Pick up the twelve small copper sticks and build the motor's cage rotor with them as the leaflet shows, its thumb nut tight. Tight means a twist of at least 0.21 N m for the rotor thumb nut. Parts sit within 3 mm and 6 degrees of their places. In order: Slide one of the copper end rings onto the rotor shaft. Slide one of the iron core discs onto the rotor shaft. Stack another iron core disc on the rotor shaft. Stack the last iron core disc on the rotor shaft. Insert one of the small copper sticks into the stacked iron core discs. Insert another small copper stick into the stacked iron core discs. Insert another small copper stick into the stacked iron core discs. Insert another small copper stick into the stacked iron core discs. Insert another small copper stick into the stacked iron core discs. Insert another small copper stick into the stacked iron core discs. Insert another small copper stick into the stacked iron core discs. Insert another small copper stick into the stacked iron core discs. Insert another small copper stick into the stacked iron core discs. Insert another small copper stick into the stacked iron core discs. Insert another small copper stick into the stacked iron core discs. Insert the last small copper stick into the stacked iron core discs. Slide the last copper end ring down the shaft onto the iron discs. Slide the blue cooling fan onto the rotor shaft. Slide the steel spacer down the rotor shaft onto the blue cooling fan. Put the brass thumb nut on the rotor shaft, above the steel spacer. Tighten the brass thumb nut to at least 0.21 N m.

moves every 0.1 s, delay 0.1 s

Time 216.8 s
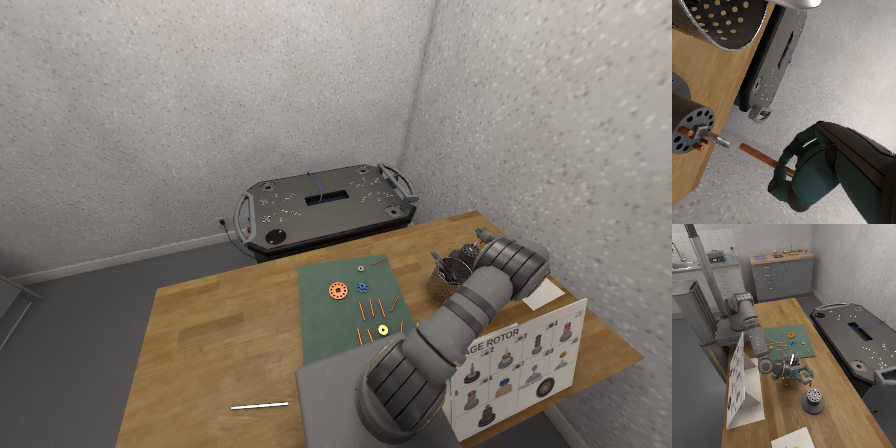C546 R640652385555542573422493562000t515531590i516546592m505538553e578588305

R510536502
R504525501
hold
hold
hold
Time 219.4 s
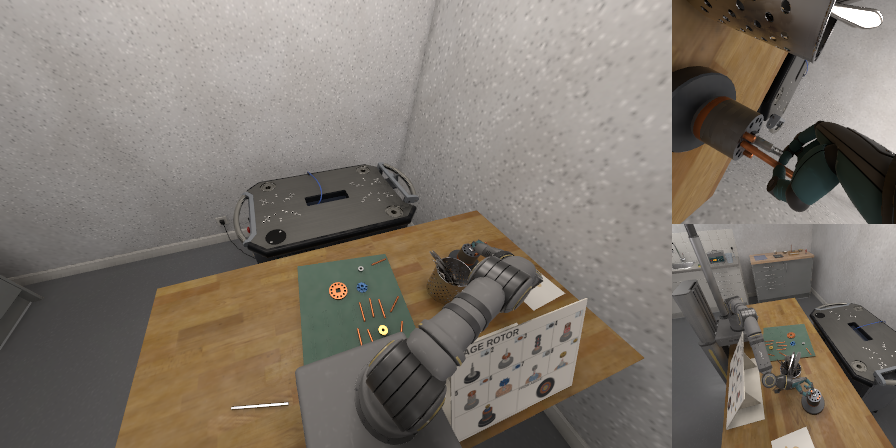C546 R642667386553541574419498559000t516531590i516546592m505538553e582602306

R499484500501500497500e498485495
R499488500501500495500
R499493500501500495500
hold
hold
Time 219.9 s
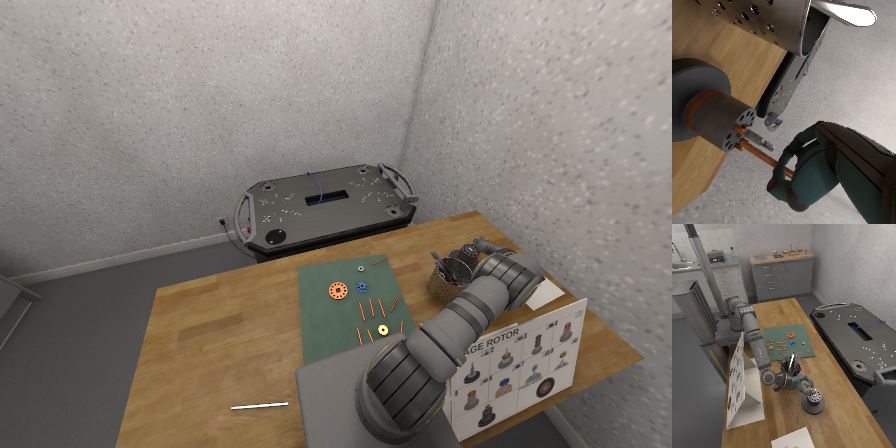C546 R642662386555538574419501559000t516531590i516546592m505538553e581597305

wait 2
R500502500
R501505500
R501509500
R500511500
R500511500
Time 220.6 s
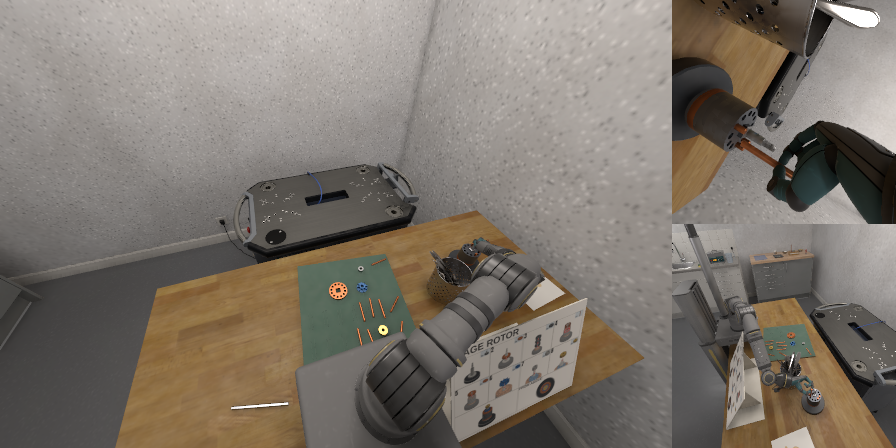C546 R642664386555537575419501559000t516531590i516546592m505538553e582599305

R499509500
hold
hold
hold
hold
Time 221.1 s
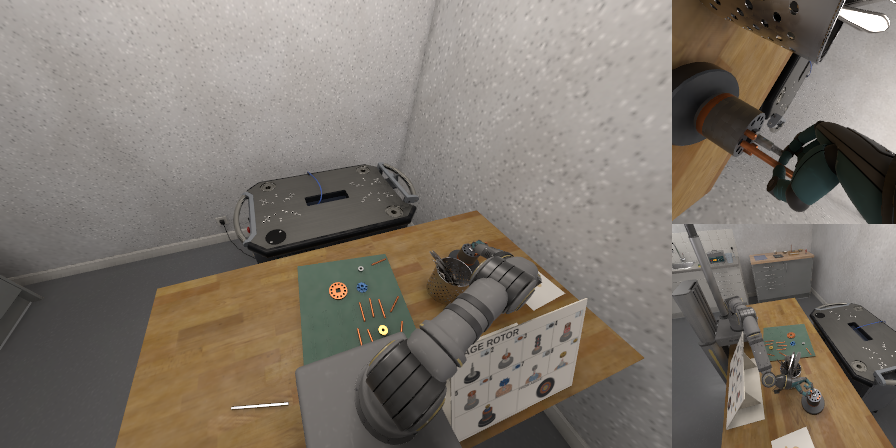C546 R642667386555537575419501559000t516531590i516546592m505538553e582601306

R500501501
hold
R500502501
R499502501
R499503501
R499503501
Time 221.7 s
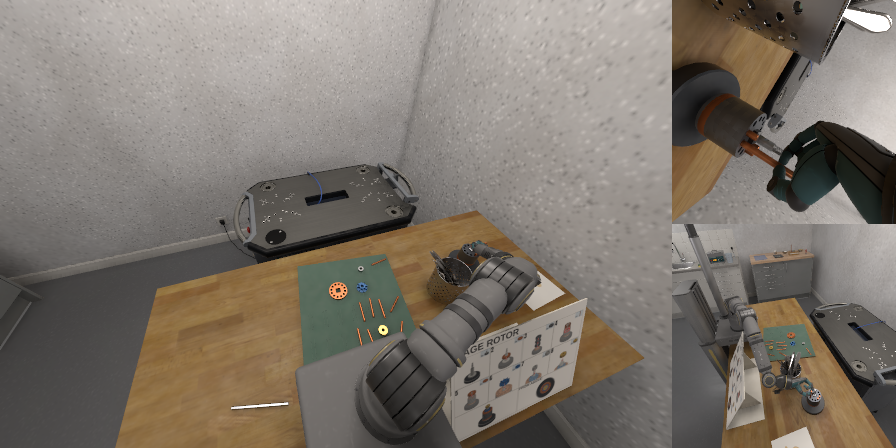C546 R642668386555537575419501559000t516531590i516546592m505538553e582602306

hold
hold
hold
R500505499501500499500
R499511499502500499500
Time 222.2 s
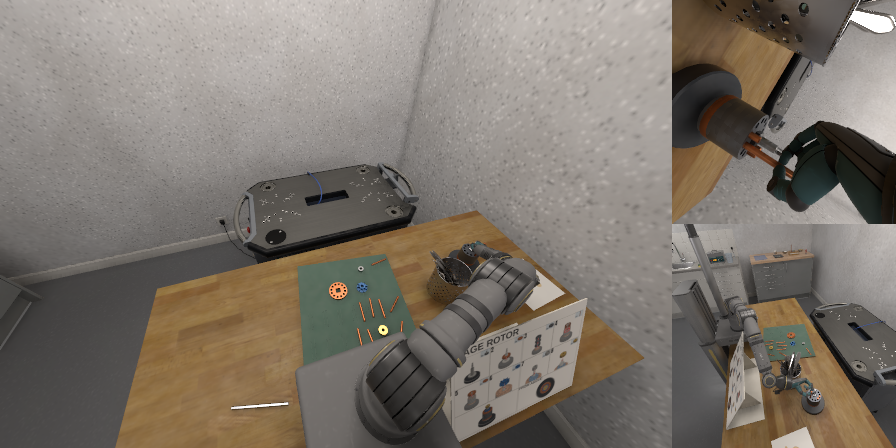C546 R642669386555537575419501559000t516531590i516546592m505538553e583602306

R499519499
R499523500
R499519500
hold
hold
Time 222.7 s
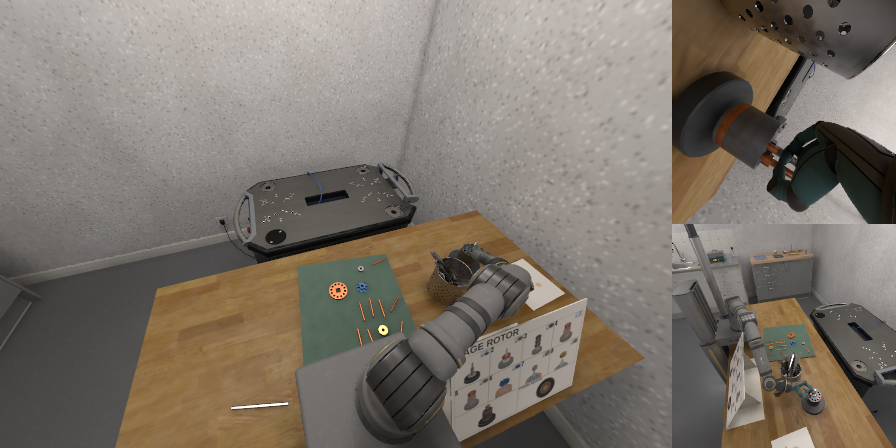C546 R642675386555536575419501559000t516531590i516546592m505538553e584608306

hold
hold
Rt500505497
Rt500504498i500496498
Rt500501499i500499499
Rt500499500i500501500
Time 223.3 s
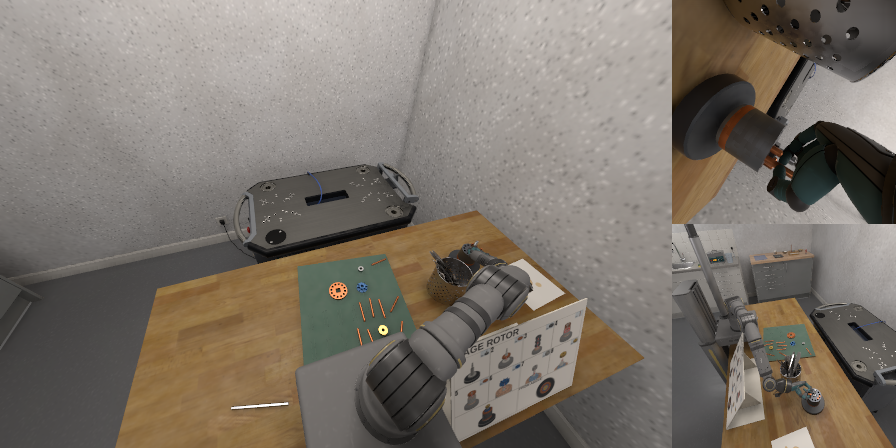C546 R642676386555536575419501559000t516531590i516546592m505538553e584608306

Rt500498500i500502500
Rt500498500i500502500
Rt500497500i500504500
Rt500496500i500506500m500499504
Ri499505500m500498506
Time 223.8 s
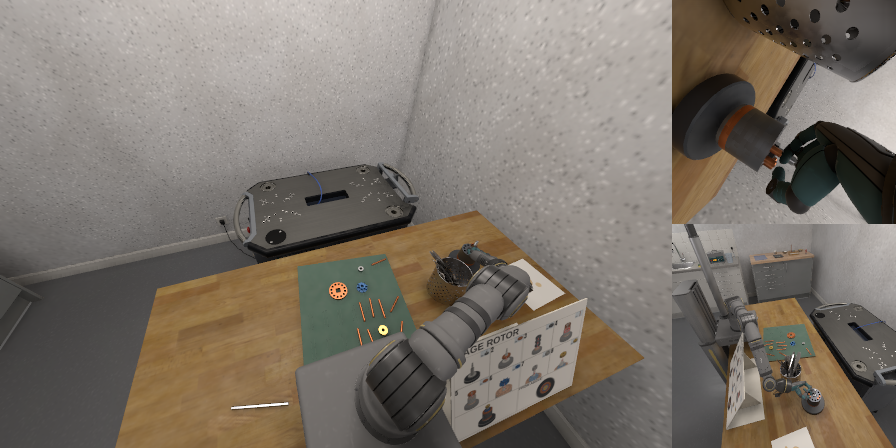C546 R642676386555536575419501559004t516527590i516551592m505538554e584608306

Rt499498500m500499506
Rt499499500m500500505
R500499500m500500504
R500493500m500500503
R500485500
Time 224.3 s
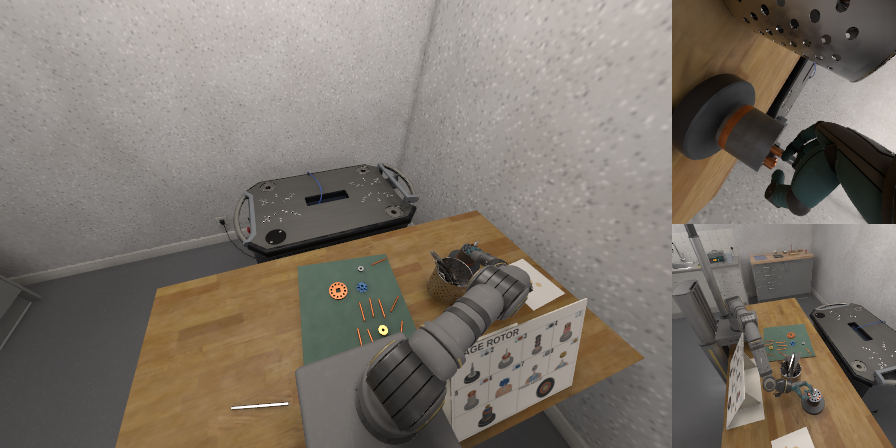C546 R642675386555536575419501559007t515525590i515554592m505536562e584608306

R499475500
R499468500
R499467501
R500470501
R499480501
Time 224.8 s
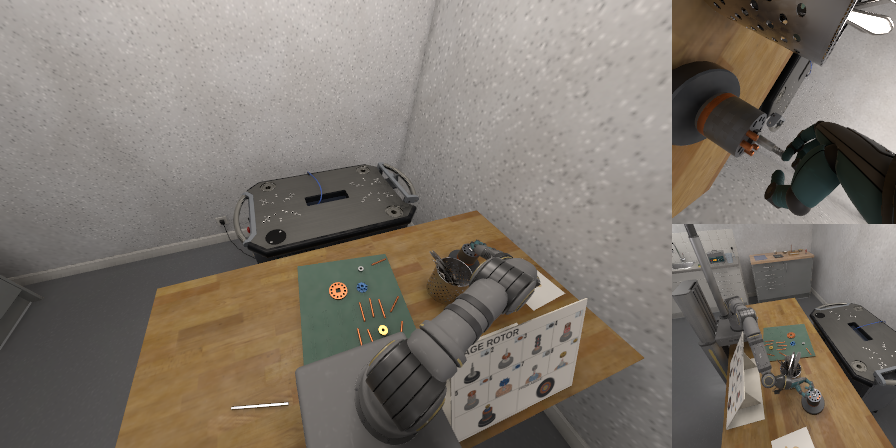C546 R642665386556536575419501559007t515525590i515554592m505536562e582600305

hold
R499495500
hold
hold
hold
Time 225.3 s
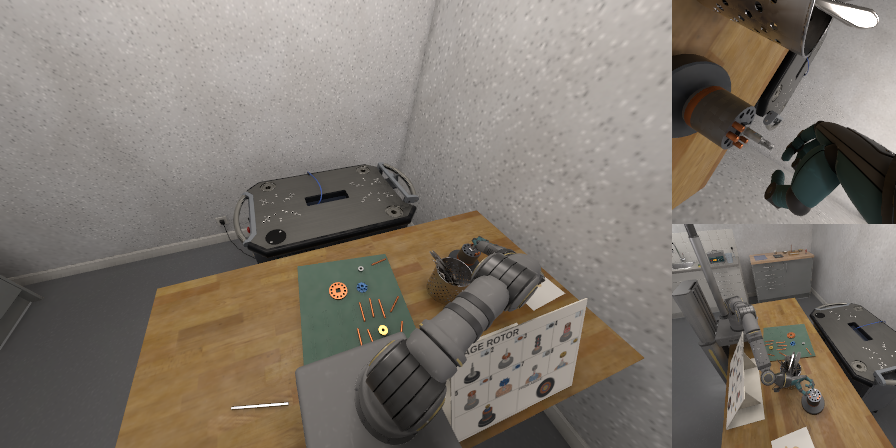C546 R642662386555536575419501559007t515525590i515554592m505536562e582598305

R495496500501502503500t500502500i500498500
R490492499502505507500t500502499i500497499
R483487498503509512500t500501500i500498500
R477483497504512516500t500501499i500498499
R473480496504514519500t500500501i500500501
R470478496505515521500t500501500i500498499
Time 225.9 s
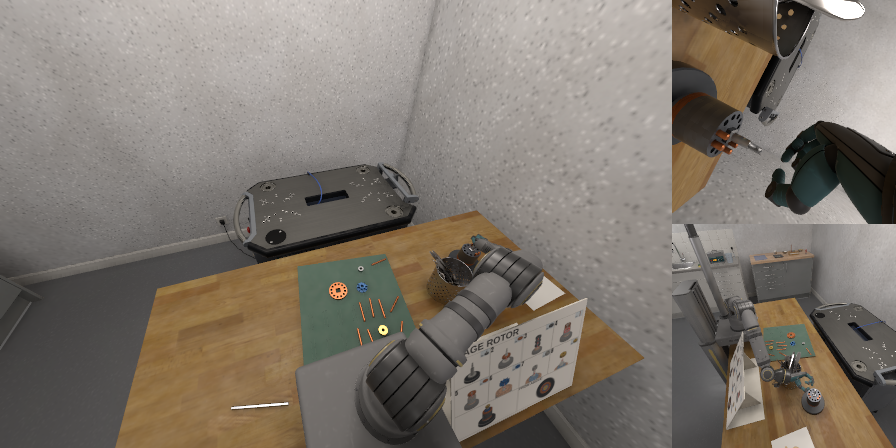C546 R638659385558540571426489566005t515527590i515552591m505536562e578588304

R470477495505516522500t501503499i501496498m500500498
R470477495505516522500t500500501i500501500m500501500
R470477495505516522500t500499501i500502501
R469478495505516521500m500500501
R469479496506516521500t500499500
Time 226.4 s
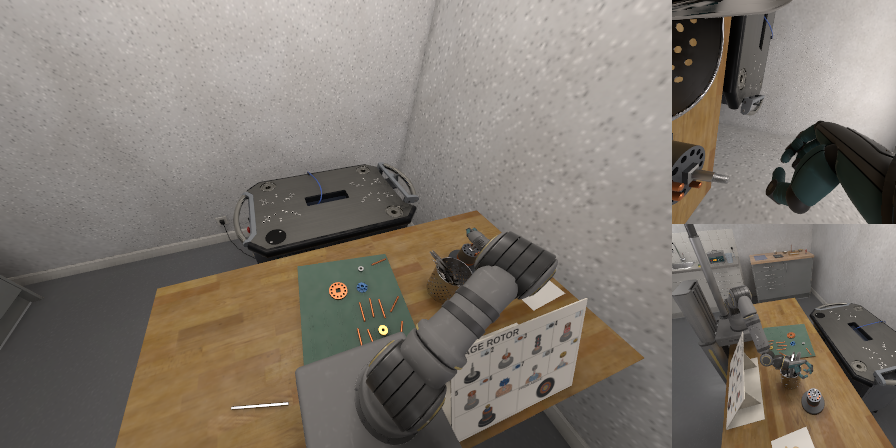C546 R627650383559552562447466578005t515527591i515552592m505537562e571574300

R468481497506516521500
R467483498506517521500
R466485499506517521500
R465487499506518520500
R464489500507518519500
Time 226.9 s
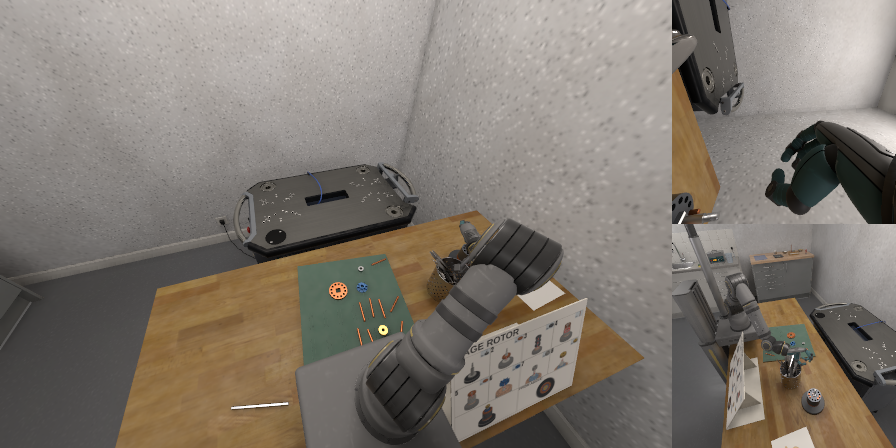C546 R614644381555563554477449583005t515527591i515552592m505536562e562565297

R462492502507518519500
R461494503507519518500
R460497504507519518500
R459501504507520517500
R459505502508520517500
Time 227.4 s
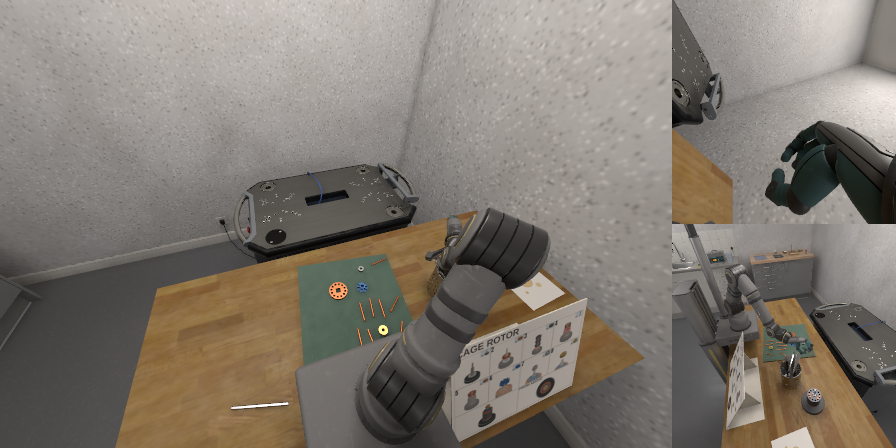C546 R600641382551572548510440579005t515527591i515552592m505536562e553560297

R460508499509521516500e485498507
R462511495509521515500
R464513491509522514500
R467516487510522514500
R469518483510522513500
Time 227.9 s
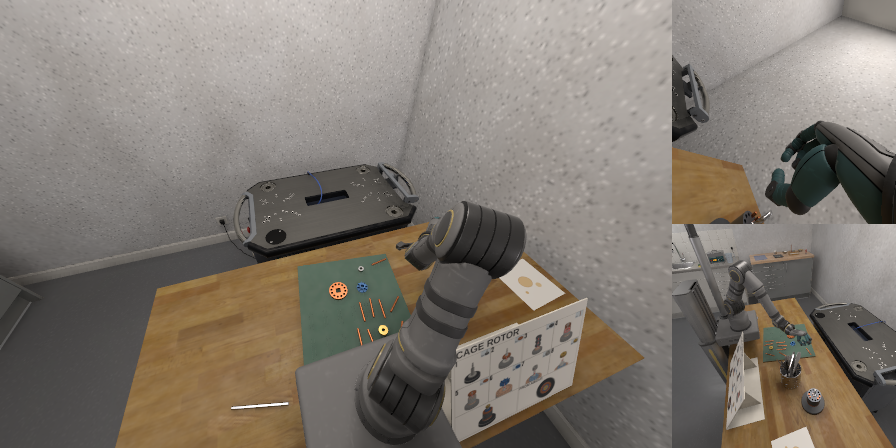C546 R585645381548576544543436564005t515527591i515552592m505536562e548560300

R471520480511522512500
R473521477511522511500
R475523475512523510500
R476525472512523510500
R478526470512523510500
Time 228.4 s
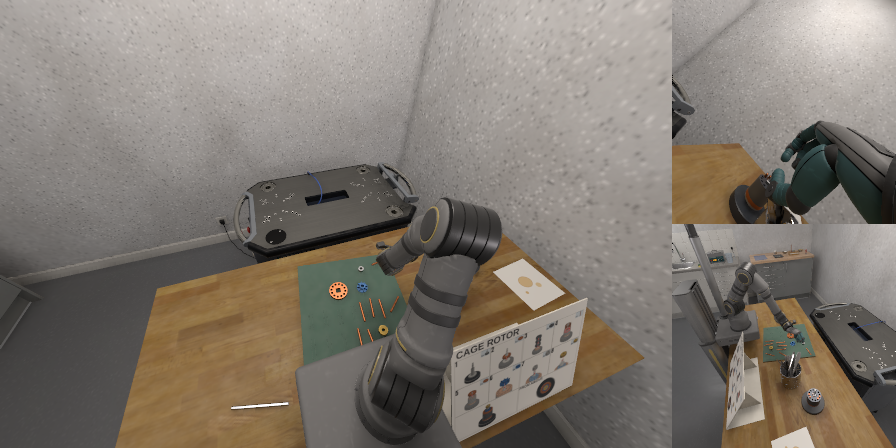C546 R575652373548577542568437538005t515527591i515552592m505536562e546564308

R478527469512523510500
R479528468511523510500e502522523
R479528469511522511500
R480529469510522512500
R480530469510522513500
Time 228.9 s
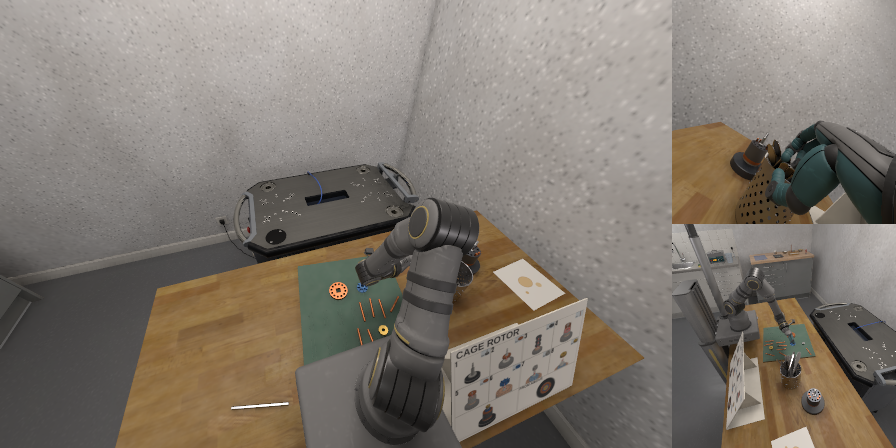C546 R567663361549578539583445507005t515527591i515552592m505536562e546572316

R480530469509522514500
R480531469509522515500
R481531469508521516500
R481532469508521516500
R482532470507520517500
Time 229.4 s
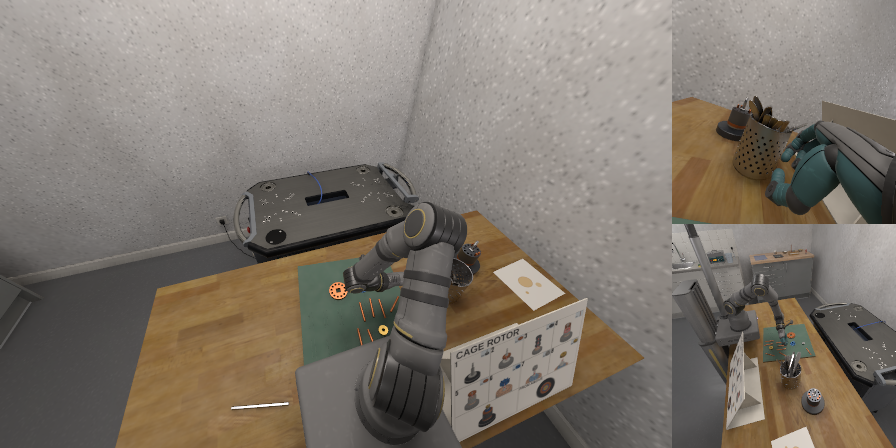C546 R559675349544582536589462476005t515527591i515552592m505536562e547579321

R482532470506520518500e514515505
R483531471506518519500
R484530473506517518500
R486525477505514516500
R489520482504512513500
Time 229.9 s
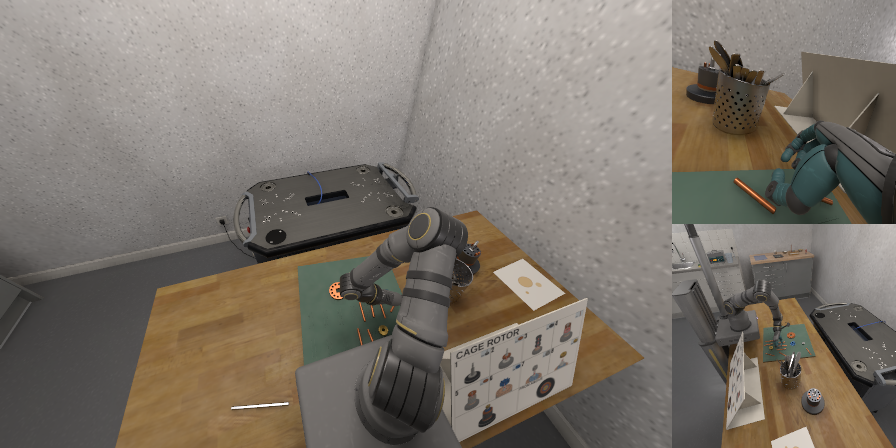C546 R552687338533588534587486452005t515527591i515552592m505536562e552584323

hold
R497507494
hold
hold
hold
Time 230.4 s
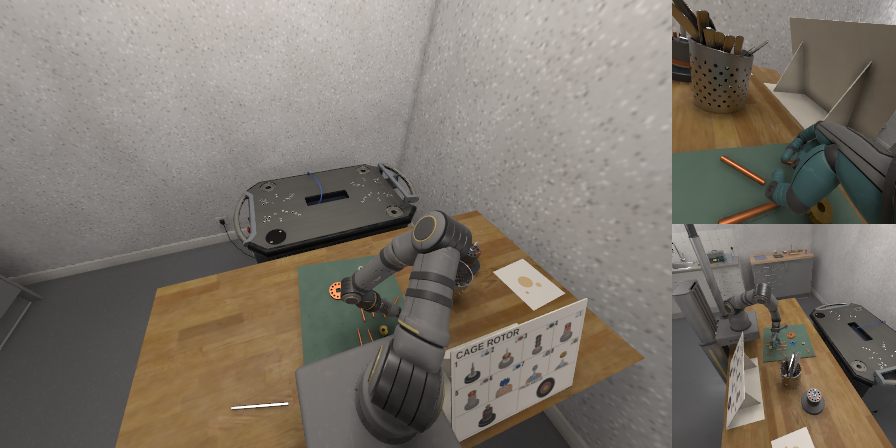C546 R550691334528590534583495445005t515527591i515552592m505536562e553585322

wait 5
R506505508
R510512515
R512520518
R511526517500499500500
R508526511e503523509
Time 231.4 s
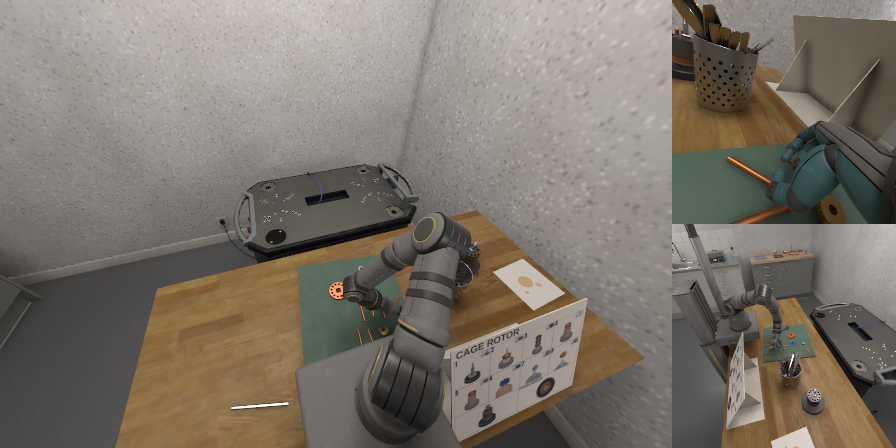C546 R552695338528590534583495445005t515527591i515552592m505536562e554589324

R505523506
R502515502
hold
hold
R500501500
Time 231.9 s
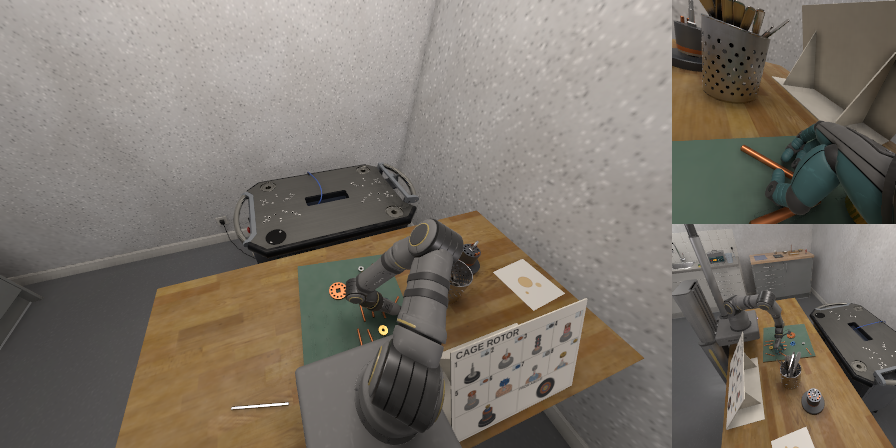C546 R554702340528590534584495446005t515527591i515552592m505536562e554595326

hold
hold
Rt500505500i500495500
R500500500500501501500
Ri501495500
Rt500503500i501495500
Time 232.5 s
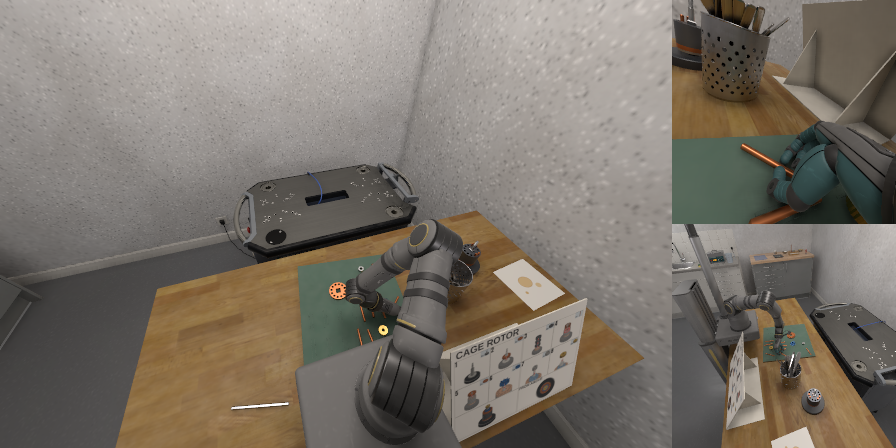C546 R554702340527590534584495445000t515531591i515548592m505536562e555595326

Rt500502500i501495500
R500501501t500499499i500499499
R500504501t500502497i500497497m500500499
R500507501t501504496i501495496m500500497
R500505500i501496497
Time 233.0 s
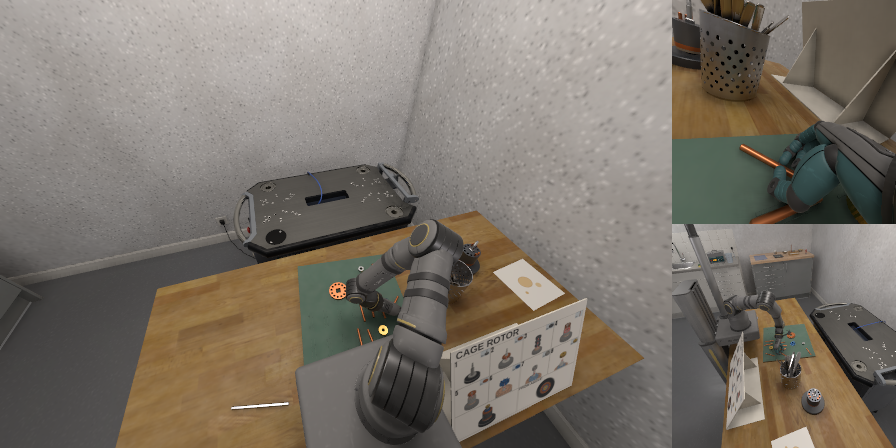C546 R554703340527590534583496445000t515531590i516546591m505536561e554595326

R500502500i501495498m500500497
R500500500t500504499m500500497
R500498501
R500495501m500500497
R500492501
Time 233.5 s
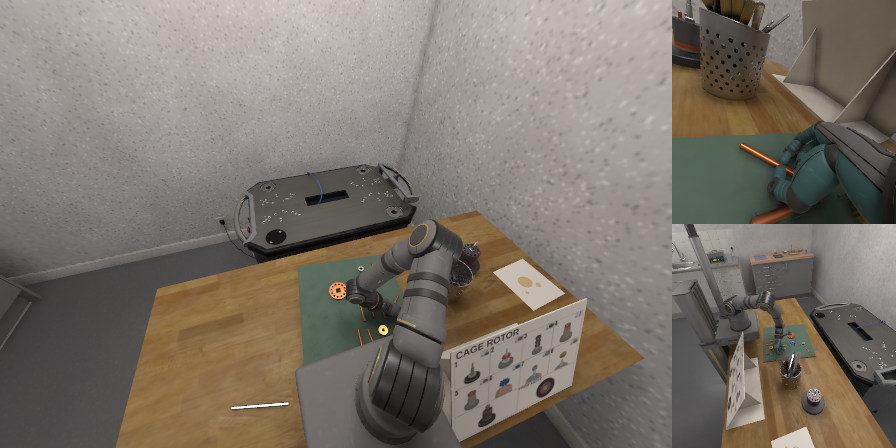C546 R553703340527590534583496445000t515530590i516546591m505536557e554595326

R500487500
R500483500t500505498m500500498
R500479500
R500478501
R500483500m500501499
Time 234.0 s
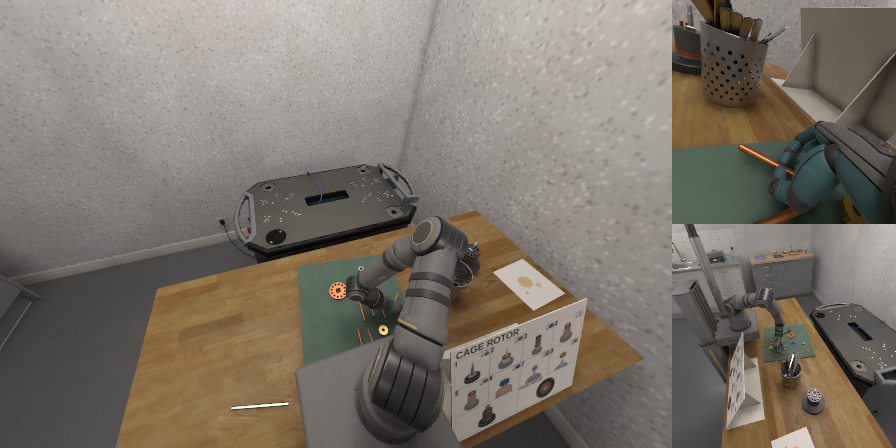C546 R554697340527590534583496445000t515530590i516546592m505536554e555589324

hold
hold
hold
hold
R501488502499498498500
R501478504497496497500e500485492
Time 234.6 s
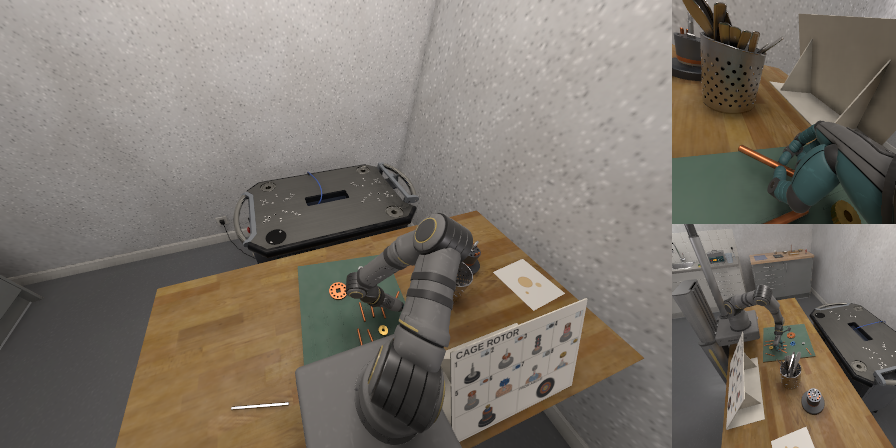C546 R553694340527590534583496445000t515530590i516546592m505537553e555587323

R502474510495491494500
R502478515492486491500
R503483519490482488500
R503485521489480487500
R504486522489479486500
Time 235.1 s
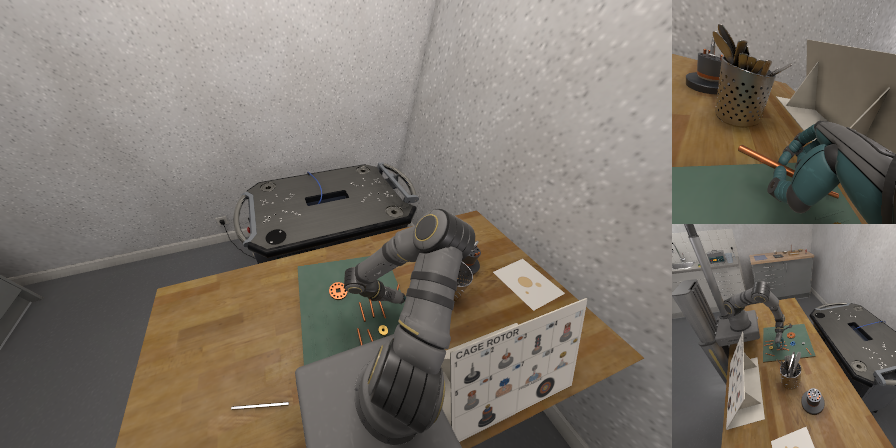C546 R554686344531590531589483459000t515530590i516546592m505537553e552583322

R505486522489479486500
R506485523489479486500
R507482524489479486500
R510480525489478486500
R512477526489478487500
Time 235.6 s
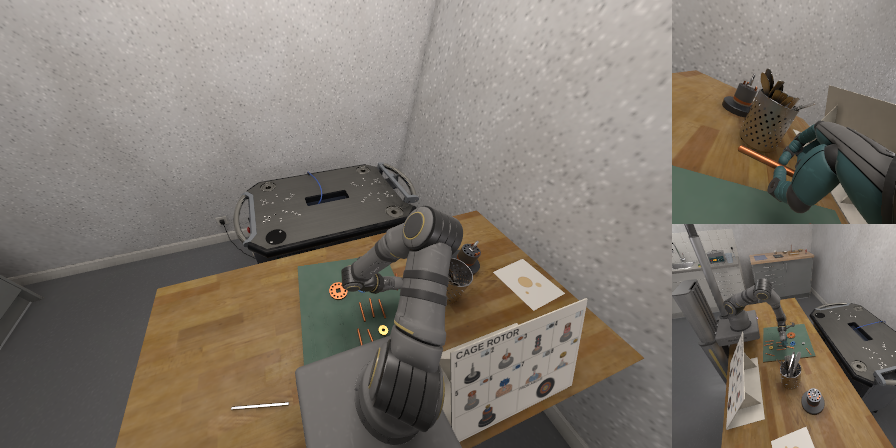C546 R557681352539588527592463488000t515530590i516546592m505537553e547581322

R514474527490478487500e498485490
R516472528490477487500
R518470528491477487500
R520468529491477487500
R522465530491477488500
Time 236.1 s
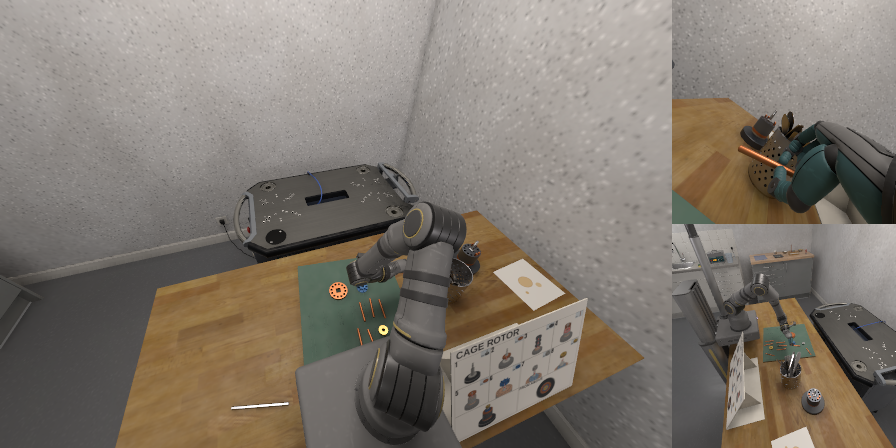C546 R563670363546584528583448520000t515530590i516546592m505537553e546574318

R524464531491477488500
R526463530491476488500
R528464528491476487500
R530466525491476487500
R532468523492477487500
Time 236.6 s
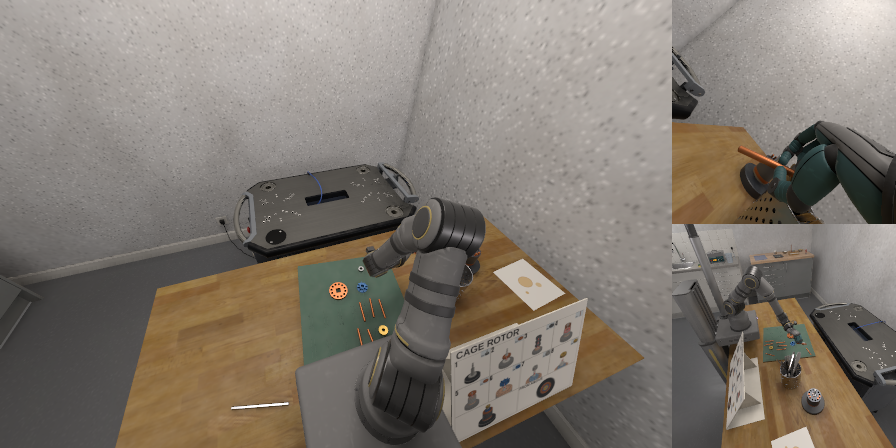C546 R572657374550580533563441550000t515530590i516546592m505537553e546565308

R535472520492477487500t502505498
R538475517492477487500
R541479512492477486500
R544483507492477486500
R548488502493477485500e522499484
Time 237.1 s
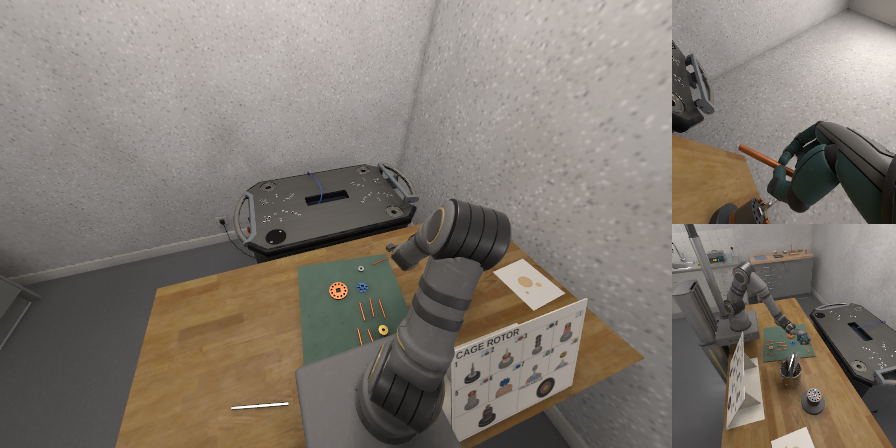C546 R586647381553575540534439571000t515530590i516546592m505537553e549560301

R550493498493478485500e526503486
R549497496493478485500
R546500495493478484500
R542501496493478483500
R539503497494478483500
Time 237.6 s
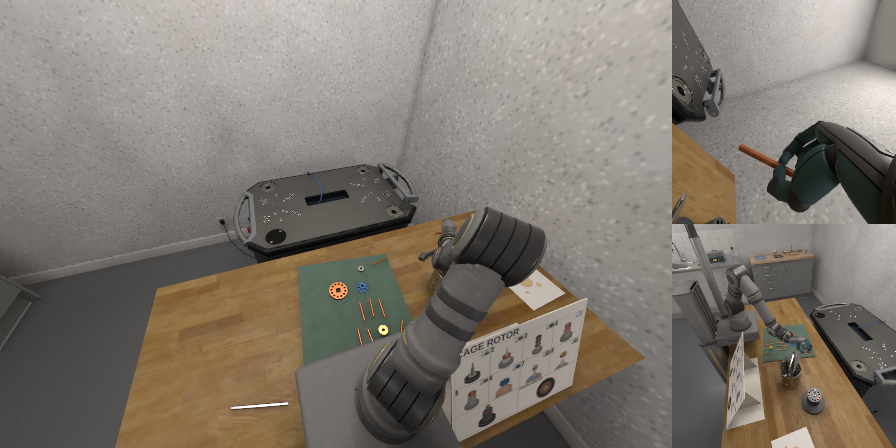C546 R604644381555569548500442582000t515530590i516546592m505537553e559562297

R535504499494479483500
R533506499494479483500
R529507501494479482500
R527507501495479482500
R524508503495479481500
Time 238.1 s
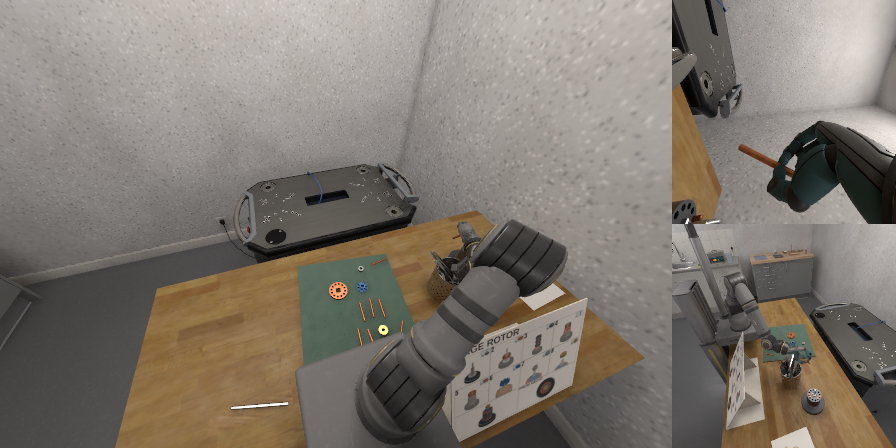C546 R617645381555560558465453581000t516530590i516546592m505537553e568569297

R523508503495479482500
R522509504495480481500
R521509504495480482500
R521509504495480481500
R520509505495480482500
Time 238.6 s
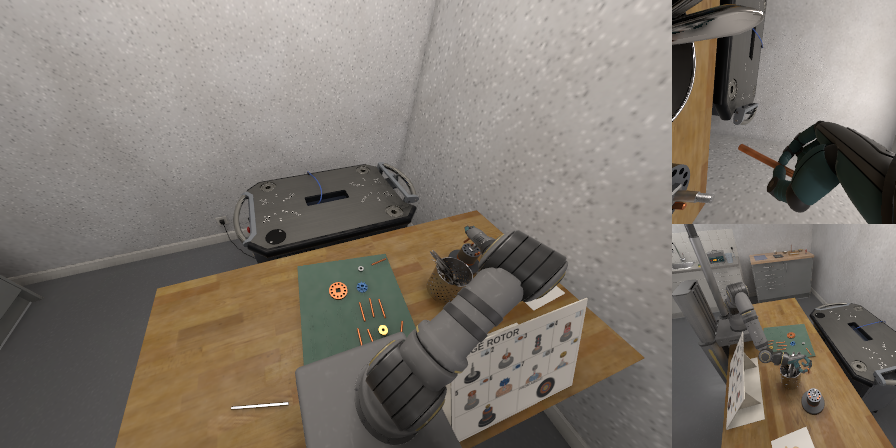C546 R626648383551551569435470570000t516530590i516546592m505537553e574577300

R521508505496480481500
R520510505496480482500
R519516504496482483500
R516525503496485486500
R510531502498490490500
